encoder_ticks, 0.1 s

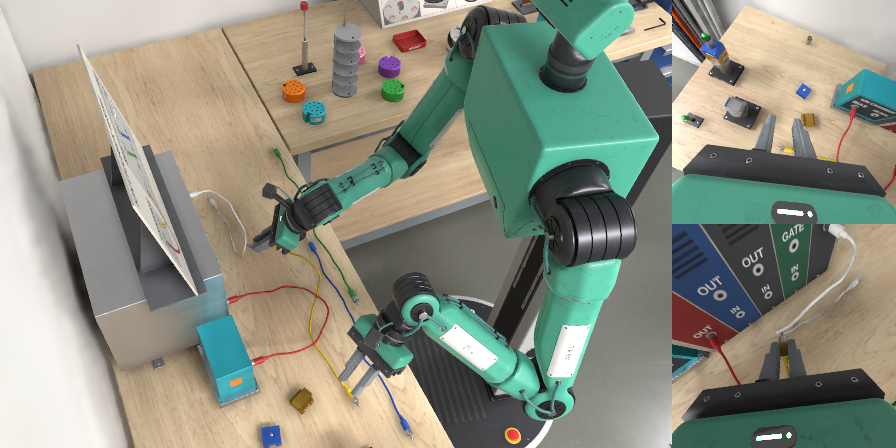R joints 17 9 -40 107 -15 -89 51, 587 -88 91, 64 -15 -75, -23 -97 -1, 12. L joints -3 14 -8 140 -11 -104 36, 451 311 175, 55 31 -78, 49 -87 0, 25. Torso joints 780. Base. Camera 611 824 1327, -13 -60 -79, -99 17 4
2243,2146,1598,3267,1875,1034,2633,12,2011,2210,1960,3636,1918,869,2455,25,780,0,0,2048

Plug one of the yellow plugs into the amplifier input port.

2269,2165,1582,3235,1948,1110,2581,0,2012,2210,1960,3636,1918,868,2454,25,779,0,0,2048
